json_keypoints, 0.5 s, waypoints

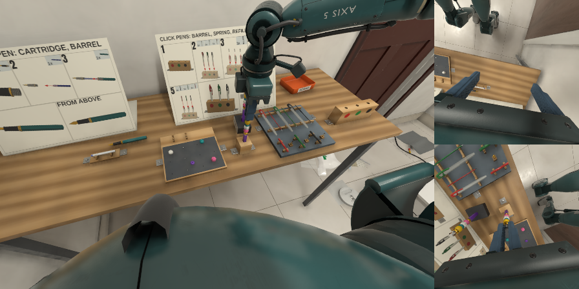R 432 -207 159, 0 0 -100, -97 22 0, 9. L 310 364 288, 0 0 -100, 0 100 0, 110. Base. Head -16 51. Camera 102 -21 476, 61 -18 -77, -28 -96 0
{"right": {"points": [432.3, -207.2, 279.0, 446.5, -210.5, 159.0, 418.2, -204.0, 159.0]}, "left": {"points": [310.5, 364.5, 407.6, 310.5, 429.5, 287.6, 310.5, 299.5, 287.6]}, "base": [0.0, 0.0, 0.000], "head": [-0.281, 0.884]}

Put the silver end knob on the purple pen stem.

{"right": {"points": [432.3, -207.4, 278.2, 453.8, -212.2, 158.1, 410.4, -202.5, 158.2]}, "left": {"points": [310.7, 364.5, 407.6, 310.6, 429.5, 287.6, 310.7, 299.5, 287.5]}, "base": [-0.4, -0.5, 0.000], "head": [-0.267, 0.880]}
